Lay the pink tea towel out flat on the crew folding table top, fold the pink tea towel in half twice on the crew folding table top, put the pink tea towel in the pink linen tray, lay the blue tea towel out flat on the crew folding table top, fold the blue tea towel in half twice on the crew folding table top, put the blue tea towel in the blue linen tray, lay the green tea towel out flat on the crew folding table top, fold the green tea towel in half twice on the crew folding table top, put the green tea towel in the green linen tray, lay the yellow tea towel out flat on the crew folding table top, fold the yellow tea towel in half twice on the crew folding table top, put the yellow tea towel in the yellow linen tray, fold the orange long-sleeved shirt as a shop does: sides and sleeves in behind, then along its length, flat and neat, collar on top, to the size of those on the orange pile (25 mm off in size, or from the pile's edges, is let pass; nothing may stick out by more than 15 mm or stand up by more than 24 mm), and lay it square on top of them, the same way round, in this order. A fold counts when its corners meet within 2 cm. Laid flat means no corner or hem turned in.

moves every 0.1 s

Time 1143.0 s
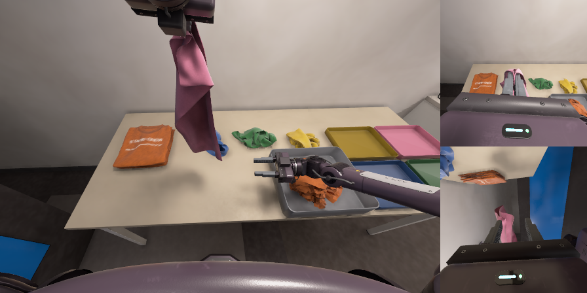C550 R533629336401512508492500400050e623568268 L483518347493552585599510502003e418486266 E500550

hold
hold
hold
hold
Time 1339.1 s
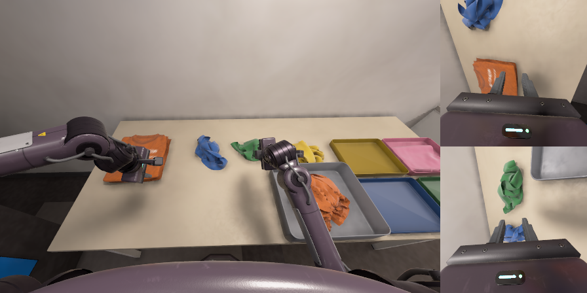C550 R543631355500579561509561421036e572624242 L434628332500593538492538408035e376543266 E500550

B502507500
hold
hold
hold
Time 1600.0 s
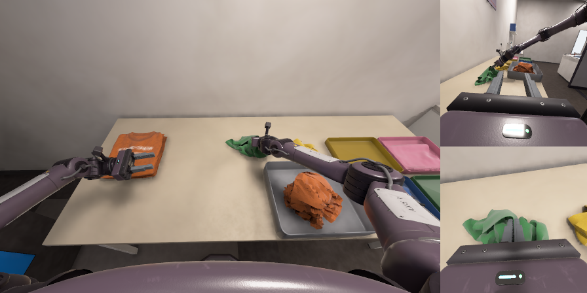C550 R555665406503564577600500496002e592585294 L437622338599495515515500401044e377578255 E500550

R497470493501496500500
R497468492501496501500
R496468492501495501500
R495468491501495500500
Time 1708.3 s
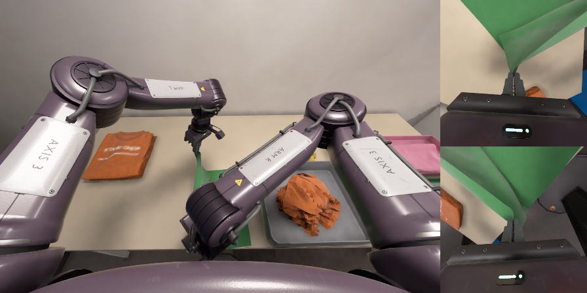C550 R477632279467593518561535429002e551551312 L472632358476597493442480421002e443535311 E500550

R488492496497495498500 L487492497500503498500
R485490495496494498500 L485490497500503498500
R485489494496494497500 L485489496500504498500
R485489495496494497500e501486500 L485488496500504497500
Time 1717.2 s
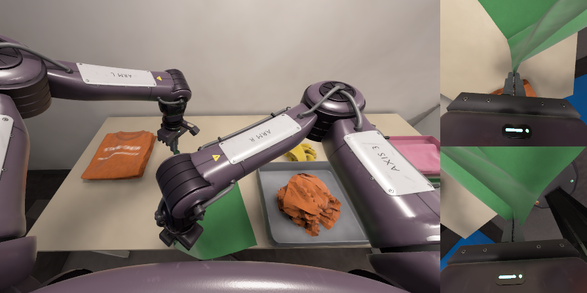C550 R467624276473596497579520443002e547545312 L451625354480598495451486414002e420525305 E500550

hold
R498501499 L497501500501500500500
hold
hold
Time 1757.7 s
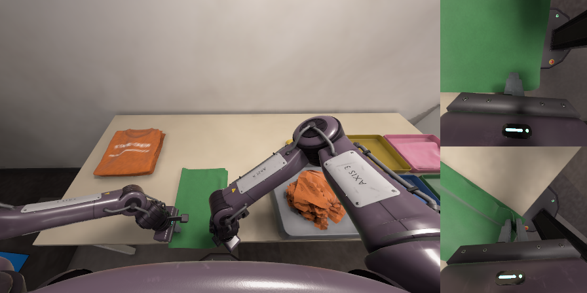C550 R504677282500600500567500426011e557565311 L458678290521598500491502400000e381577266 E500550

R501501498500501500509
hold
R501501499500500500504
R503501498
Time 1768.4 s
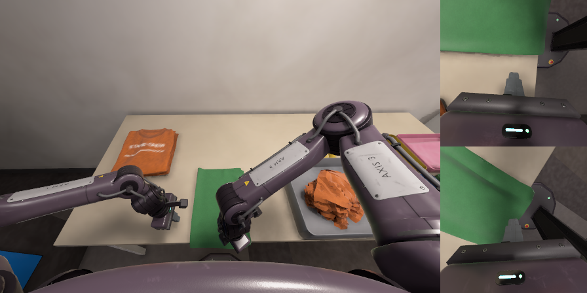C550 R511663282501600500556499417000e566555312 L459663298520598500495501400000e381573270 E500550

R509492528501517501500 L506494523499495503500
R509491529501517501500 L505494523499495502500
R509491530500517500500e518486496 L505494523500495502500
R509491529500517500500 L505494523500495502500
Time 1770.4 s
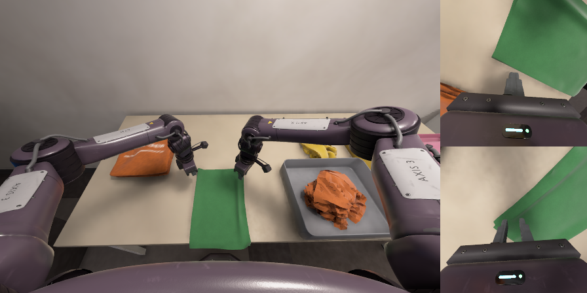C550 R526661343496600497438495422025e581557308 L470660345512599500538495407000e409571300 E500550

R506511525499517501505 L506507520499493499500
R505510524499516501500 L507506519499493499500
R505509521499514501500 L507505516500494500500
R504506515499511501500 L504504511500496500500
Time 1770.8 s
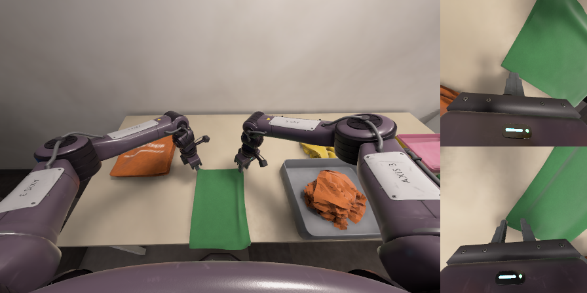C550 R529666356493600495419492442030e576562308 L473663355513599500548493412000e417572303 E500550

R502504508500507500500 L502502506500498500500
R500501503 L501501502
R500500500501500500504
hold
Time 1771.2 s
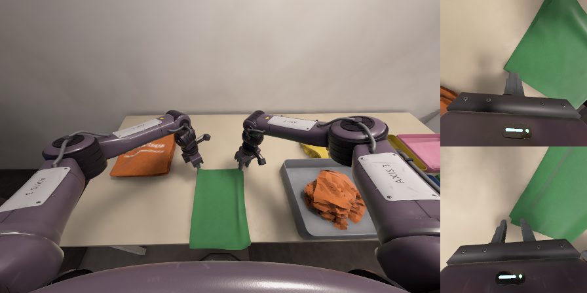C550 R529667358493600496416492447030e574563309 L474663357513599500549493413000e419572304 E500550

hold
hold
R500501499500500500503
R500501498500500500497
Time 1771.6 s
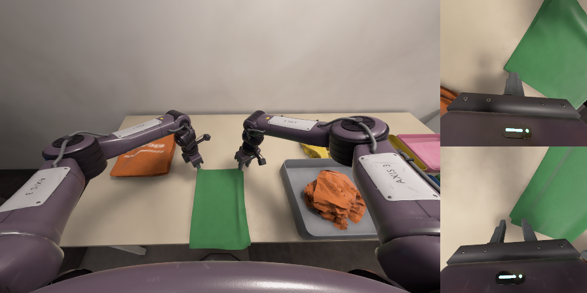C550 R529667358493600496416492447034e574563309 L474663357513599500549493413000e419572304 E500550

Re497496502
Le501497502
hold
hold
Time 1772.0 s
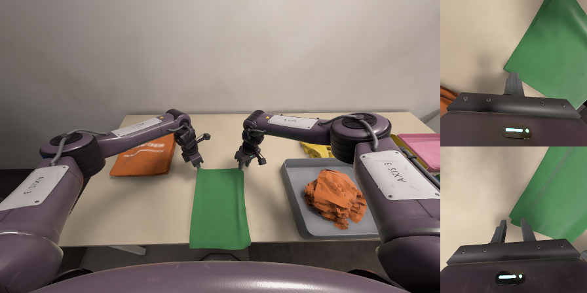C550 R529666358493600496416492447031e574561309 L474662357514599500549493413000e418571304 E500550

hold
hold
R500500499
L499501499
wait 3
R500503499500501500500
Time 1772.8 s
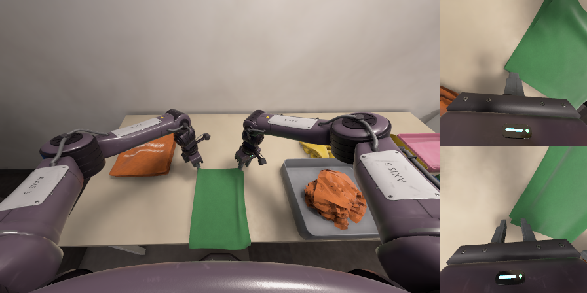C550 R529666358493600496416492447031e574561309 L473663357513599500549493413000e418571304 E500550

R500505499500502500500
R499511499500503500500
R498515500500505500500
R498518500500506500500
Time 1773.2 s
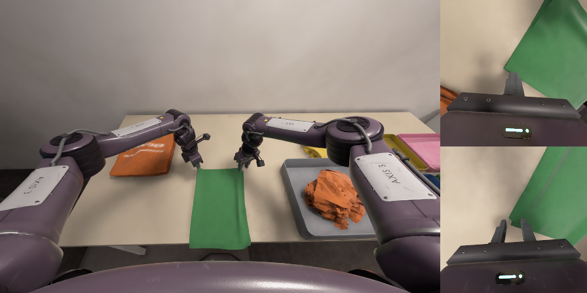C550 R529670358493600496413491451031e572564309 L473663357513599500549493413000e418571304 E500550

R499518499500505500500
R500515499500503500500
R500511499501502500500
R500509499
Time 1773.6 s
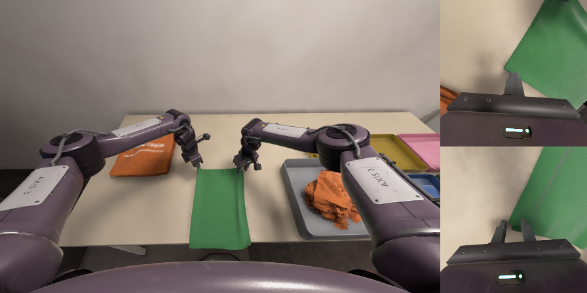C550 R528676359492600496411491456031e570569308 L473663357513599500549493413000e418571304 E500550

R500507499
R500504499
R500503499
hold
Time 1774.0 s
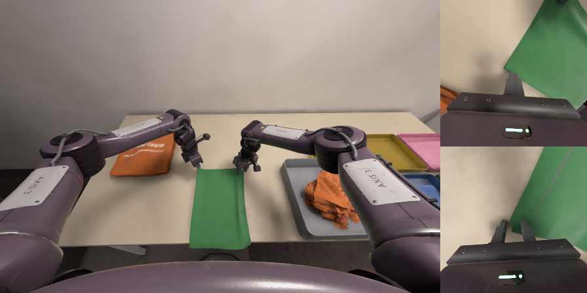C550 R528678359493600497410492456031e569570308 L473663357513599500549493413000e418571304 E500550

hold
hold
R500503499500500501497
hold
R500503499500500500493
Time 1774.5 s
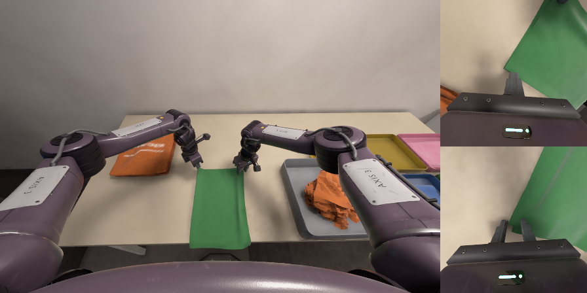C550 R528678359492600497410492456031e569570308 L473663357513599500549493413000e419571304 E500550

R499503498
R498503497500500501496
R497503497
R498503497500499500496
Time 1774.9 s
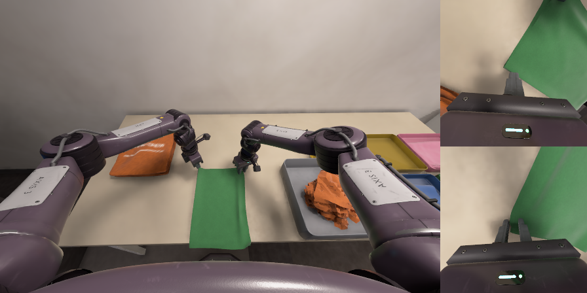C550 R528678359492600497410491457021e569570308 L473663357513599500549493413000e418571304 E500550

R497503497
R498502498500500500500
R498502497
hold
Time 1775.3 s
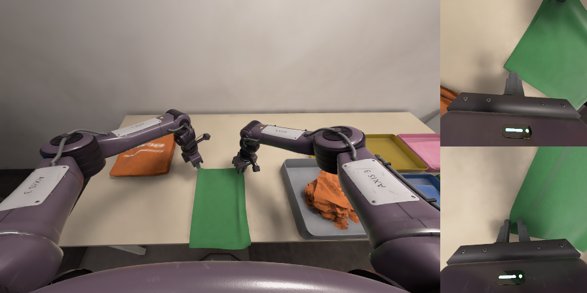C550 R527678359492600497411492456016e569570308 L473663357513599500549493413000e418571304 E500550

R499502498
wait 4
R500501498
R499500498
R499498498
R500498498
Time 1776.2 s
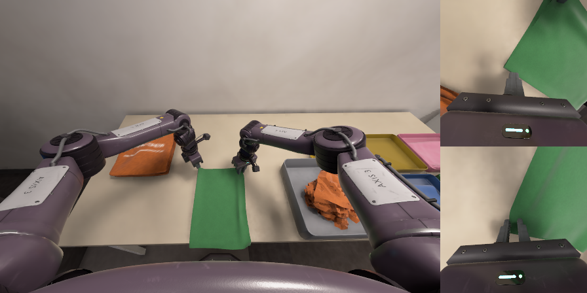C550 R527678358492600496411491456016e569570308 L473663357513599500549493413000e418571304 E500550

hold
hold
R500499499
hold
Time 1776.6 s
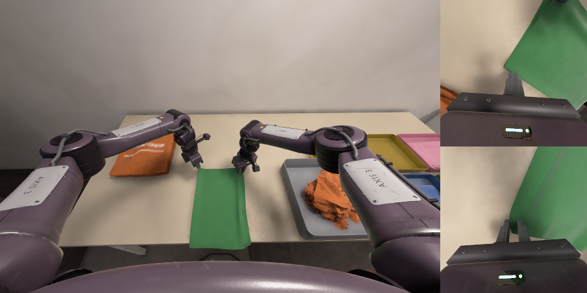C550 R527677358492600496411491456016e569569308 L473663357513599500549493413000e418571304 E500550

hold
hold
R501501498500500500496
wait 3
R500500499
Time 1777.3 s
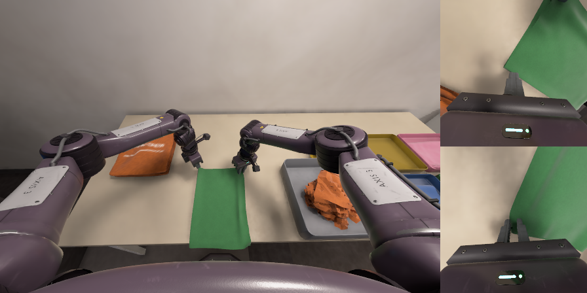C550 R527677358492600496411491456014e569569308 L473663357513599500549493413000e418571304 E500550

hold
R500500499500500500497
R499501499500500500497
R499501499500500500497
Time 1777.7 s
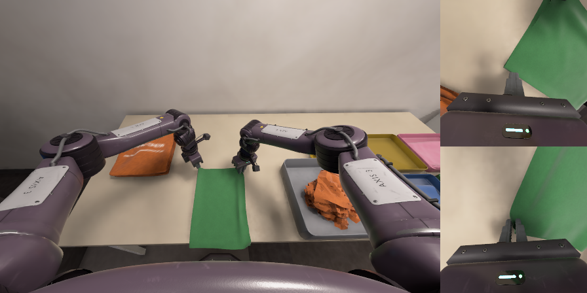C550 R527677358492600496411491456009e569569308 L473663357513599500549493413000e418571304 E500550

R499501498
R500501498500500500495
R499501498
hold
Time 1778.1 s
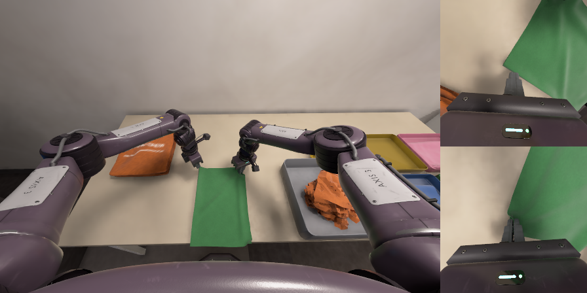C550 R526677358492600496411491456002e569570308 L473663357513599500549493413000e418571304 E500550

R499501498
R499501497
hold
hold
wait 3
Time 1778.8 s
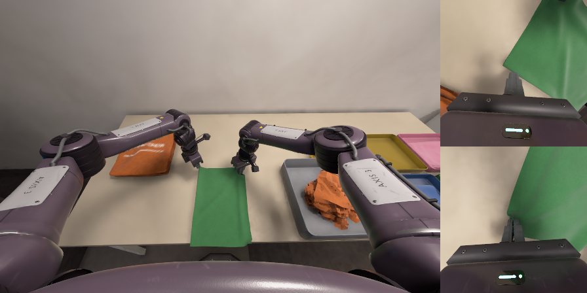C550 R526677358492600496411491456002e569570308 L473663357513599500549493413000e418571304 E500550

R500499499501499500500
R500498499501498499500
R499496500501495498500
R498493500502493497500
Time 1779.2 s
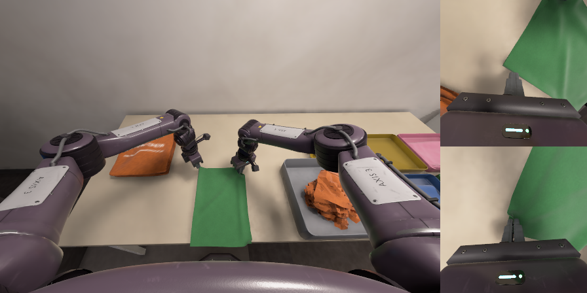C550 R526676358494600497412493453002e569569309 L473663357513599500549493413000e418571304 E500550

R498491500502492496500
R498492500502492496500
R497493502502494497500e490490503
R498496503501495498500
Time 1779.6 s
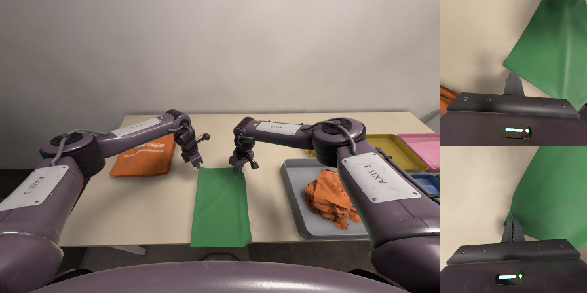C550 R525673359499600500418499443002e567565310 L473663357513599500549493413000e418571304 E500550

R497498505501497499500
R497500506
R497501506
R497501505
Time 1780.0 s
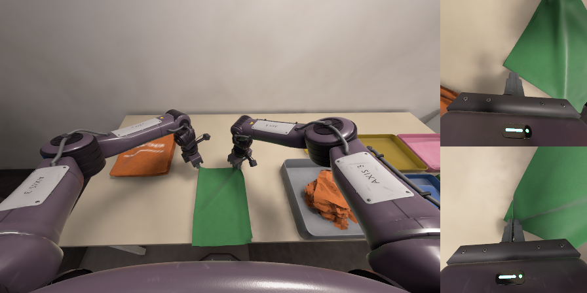C550 R523673362500600500419500441002e562565310 L473663357513599500549493413000e418571304 E500550

R498500503
R499501501
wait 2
R500500498
hold
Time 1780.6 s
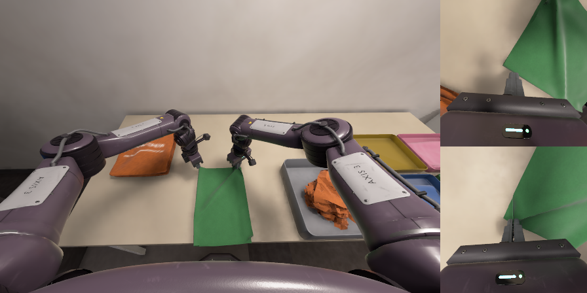C550 R522673363500600500419500441002e561566310 L473663357513599500549493413000e418571304 E500550

hold
R501501499500499500500
R501502499
R501504498500498500500
R501506498500497500500
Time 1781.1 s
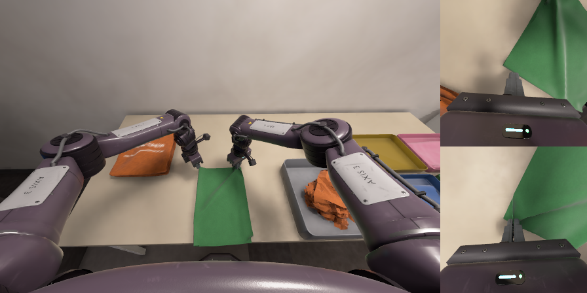C550 R523673363500600500420500440002e560566310 L473663357513599500549493413000e418571304 E500550

R501507498500496500500
R501507497500496500500
R501505498501497500500
R501503498
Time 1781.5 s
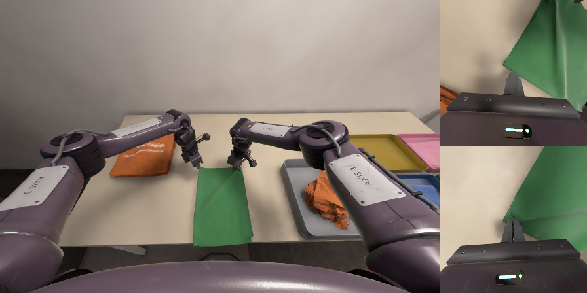C550 R523676362500600500423500436002e560567310 L473663357513599500549493413000e419571304 E500550

hold
hold
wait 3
R500501500500500500514
R501502500500500500507
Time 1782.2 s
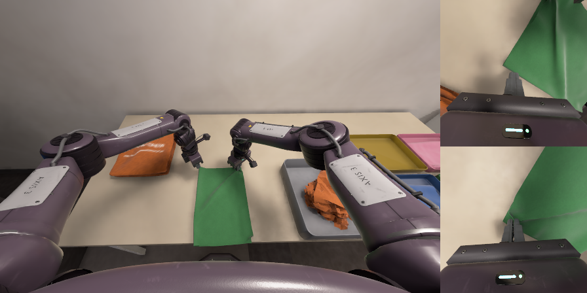C550 R523676362500600501423500436002e560568310 L473663357513599500549493413000e418571304 E500550

R501502499500499500515
hold
R501501499500500500500
hold
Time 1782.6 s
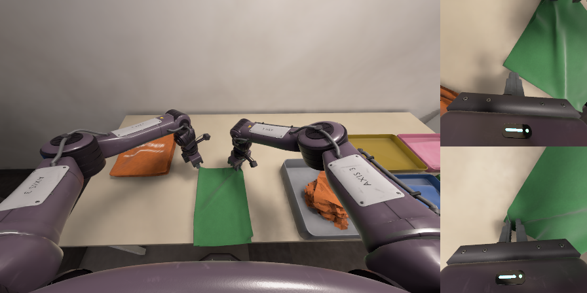C550 R523677362500600500424500435009e559568310 L473663357513599500549493413000e418571304 E500550

hold
hold
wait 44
R500500499500500500507
R501500499
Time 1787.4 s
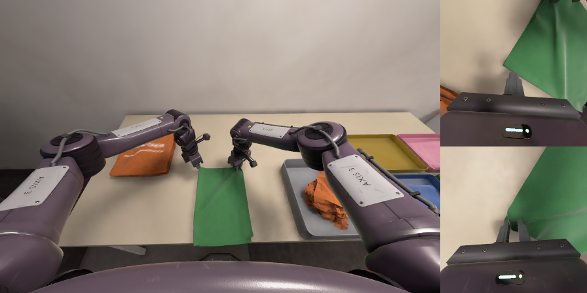C550 R523677363500600500424500436017e559568310 L473663357513599500549493413000e418571304 E500550

R503500500
R505501502
R507501504
R507500504
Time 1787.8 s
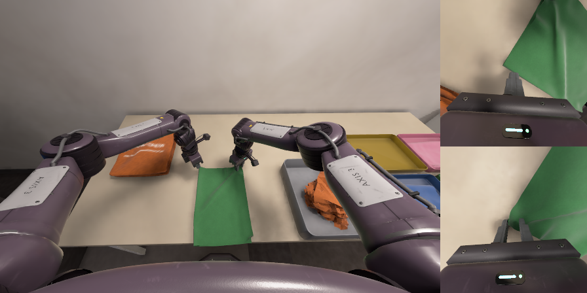C550 R526677364500600500423500436024e559568310 L473663357513599500549493413000e418571304 E500550

R507499504
R506496503
R506492502
R505489502
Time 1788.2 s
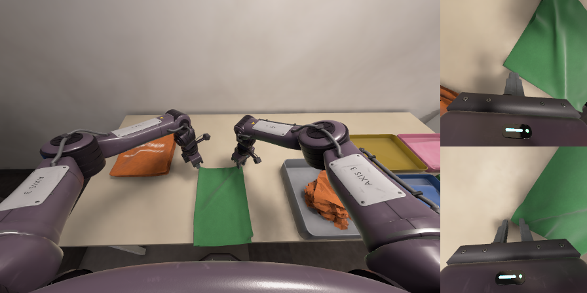C550 R528675366500600500424500436024e560567310 L473663357513599500549493413000e418571304 E500550

R503487500
R501489499
R500493499
hold
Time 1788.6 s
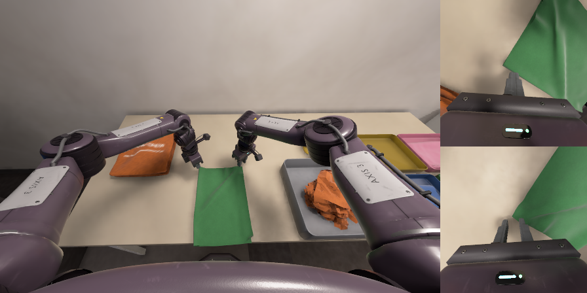C550 R528671367500600500424500436024e562565310 L473663357513599500549493413000e418571304 E500550

hold
hold
R501499496500499500503 L500500492501501500500
R501496494500497500492 L500499484501503500500
